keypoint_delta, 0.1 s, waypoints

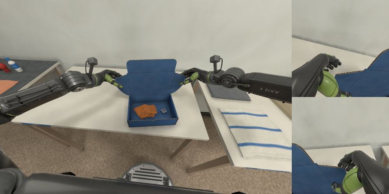R 203 351 448, -75 64 15, 20 0 98, 45, tips 16 16 125, 21 76 125, 4 76 125, -12 77 121, -28 78 109. L -146 351 436, 74 64 22, 28 0 -96, 81, tips 15 1 124, 21 -95 125, 4 -97 125, -13 -97 122, -27 -89 109. Base. Head 5 48. Camera 1354, 0 75 67, 100 0 0

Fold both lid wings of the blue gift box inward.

R500500500502500508498500492t499504500i500495500m500495500r500495500l500495500 L500500500496500510503500490t500494500i500504500m500505500r500505500l499504500 B500500500 E503499
